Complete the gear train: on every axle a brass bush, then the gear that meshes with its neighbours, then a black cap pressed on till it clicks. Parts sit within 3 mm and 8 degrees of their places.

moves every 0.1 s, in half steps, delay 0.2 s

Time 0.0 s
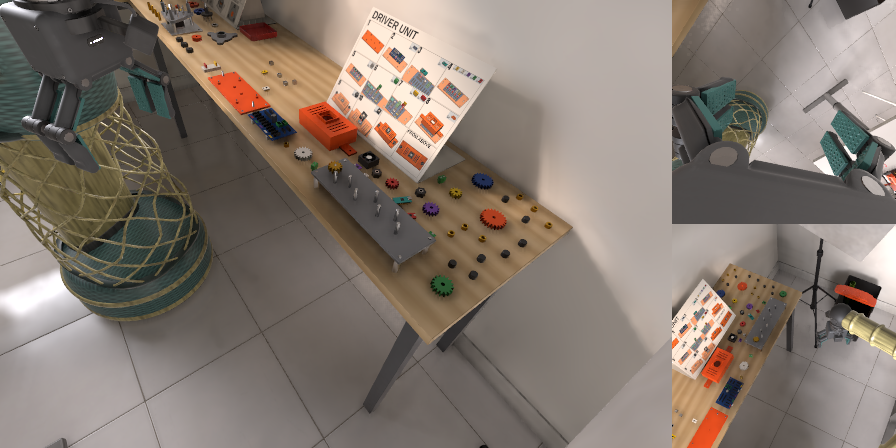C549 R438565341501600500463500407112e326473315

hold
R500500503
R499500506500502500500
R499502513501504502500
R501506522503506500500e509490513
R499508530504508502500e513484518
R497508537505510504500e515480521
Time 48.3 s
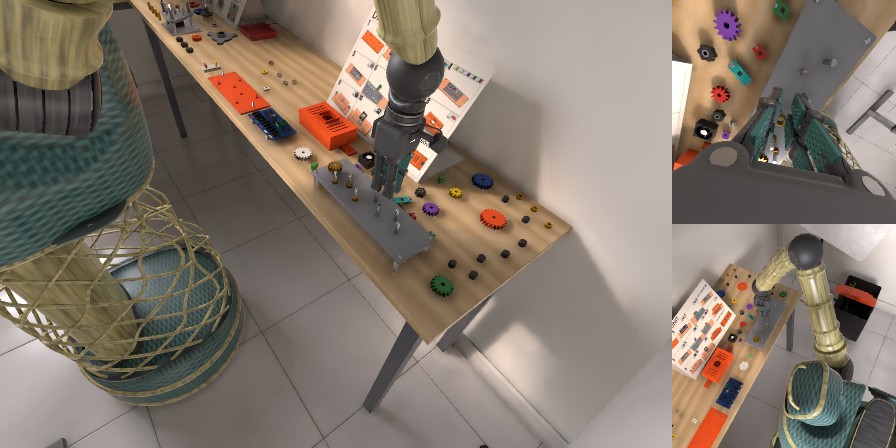C549 R533614381500600500434500425014e480451359

hold
hold
R500504500
R500510500
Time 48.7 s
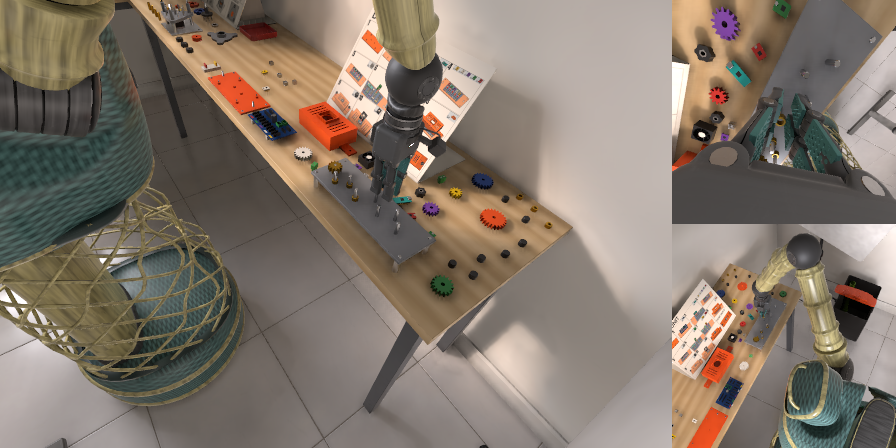C549 R533616381500600500434500425014e481452360

R500520500
R500526500
R500528500
R498528501
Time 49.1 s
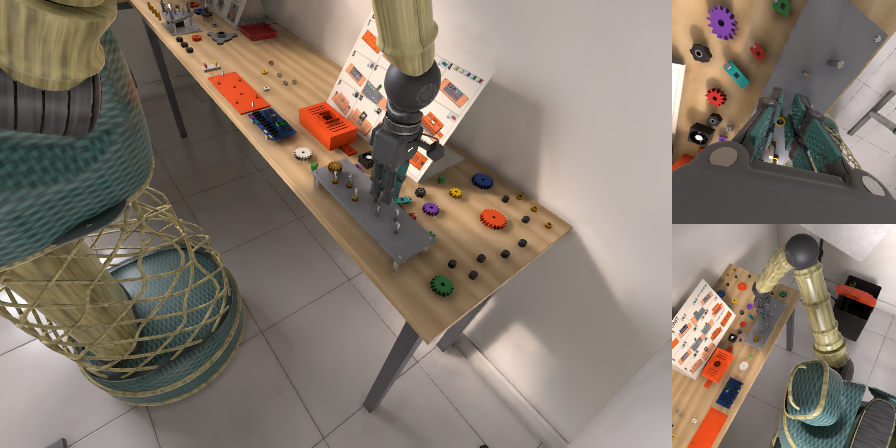C549 R533619381500600500434500425014e483453361

R498522501
R500514500
hold
hold
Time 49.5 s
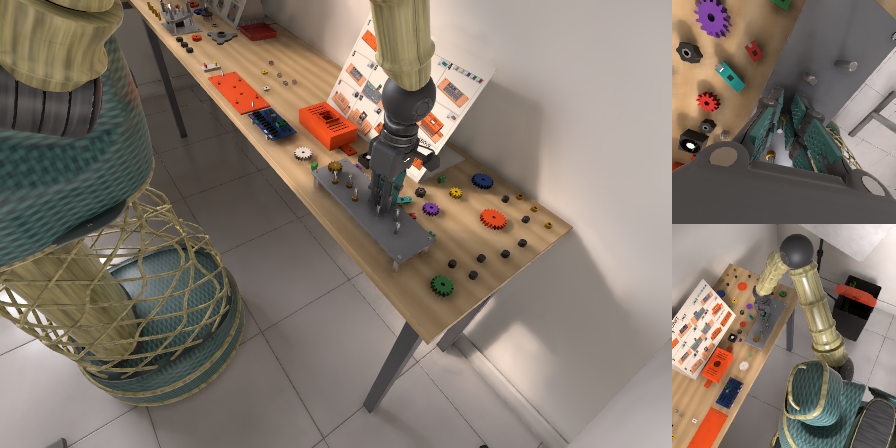C549 R533624381500600500434500425014e487457363

hold
R498500501500500500510
R498500501500500500509
hold
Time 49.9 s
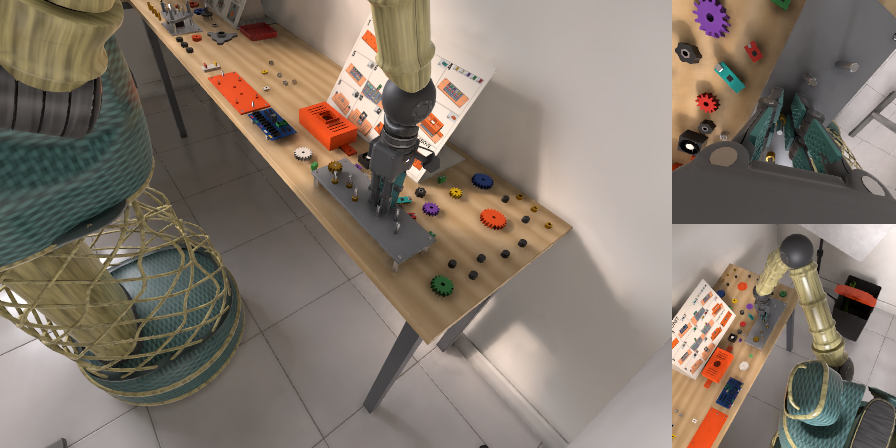C549 R533624381500600500434500425014e488457363

R500500500
hold
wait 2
R498480501
R498460501e471476484
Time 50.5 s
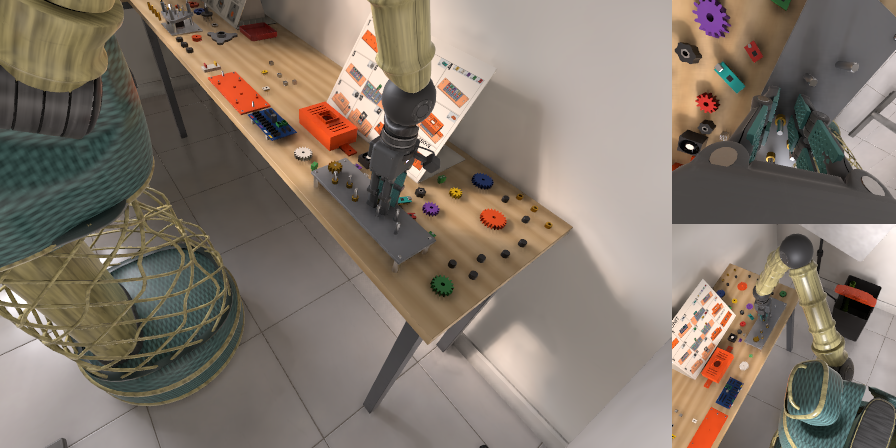C549 R533625381500600500434500425023e488457363

R503448500e465474479
R509454499500502500500e470478482
R522470499498504501500e486490491
R534486500498506501500
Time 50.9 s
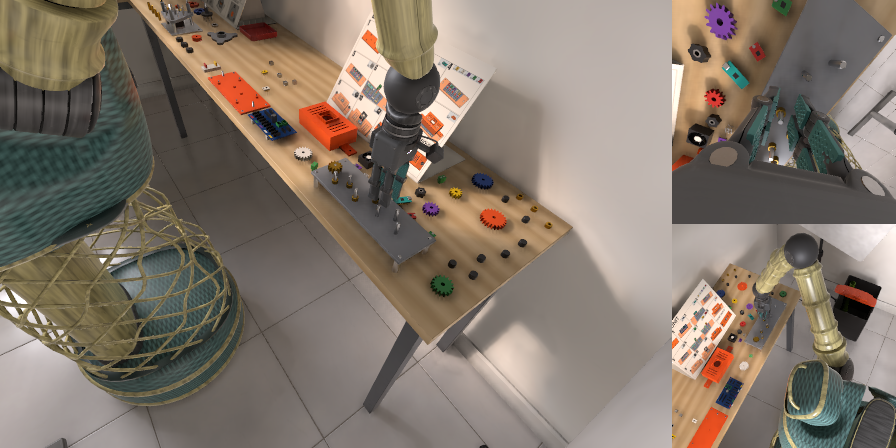C549 R533618381500600500434500425023e483453360

R540496501500508500500
R539500499500508500500
R545502497500508500500
R555504497500508500503
